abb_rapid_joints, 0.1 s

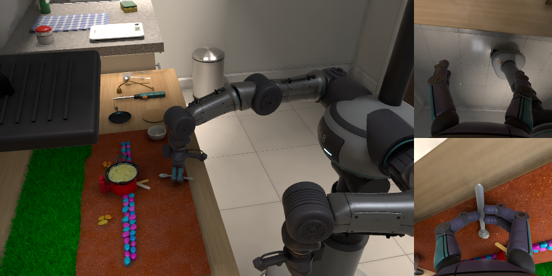R joints 105 -14 1 27 2 -76 -56, 471 -69 2, 3 1 -100, 35 94 2, 3, tips 0 -9 84, 8 6 84, -8 5 85. L joints 143 55 37 82 118 89 -76, 348 342 106, 0 0 -100, 0 -100 0, 83, tips 0 50 96, 8 -49 97, -8 -49 97. Torso joints 200. Camera 551 658 646, -17 -80 -58, -98 20 0
T_ROB_R: MoveAbsJ [104.6,-14.4,1.4,26.7,2.3,-75.5,-55.6], vmax, fine, tool0;
T_ROB_R: g_MoveTo 3.0;
T_ROB_R: Set_thumb [0.0,-8.9,84.0];
T_ROB_R: Set_index [7.6,5.8,84.4];
T_ROB_R: Set_middle [-7.6,4.9,84.6];
T_ROB_L: MoveAbsJ [142.9,55.0,37.2,82.3,117.7,88.7,-76.4], vmax, fine, tool0;
T_ROB_L: g_MoveTo 83.2;
T_ROB_L: Set_thumb [0.0,50.0,96.0];
T_ROB_L: Set_index [7.6,-49.4,96.7];
T_ROB_L: Set_middle [-7.6,-49.4,96.7];
Set_torso [199.7];

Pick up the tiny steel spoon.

T_ROB_R: MoveAbsJ [107.4,-14.8,1.4,29.5,2.2,-74.9,-55.3], vmax, fine, tool0;
T_ROB_R: g_MoveTo 0.1;
T_ROB_R: Set_thumb [0.0,-7.5,83.1];
T_ROB_R: Set_index [7.6,3.5,83.2];
T_ROB_R: Set_middle [-7.6,2.8,83.4];
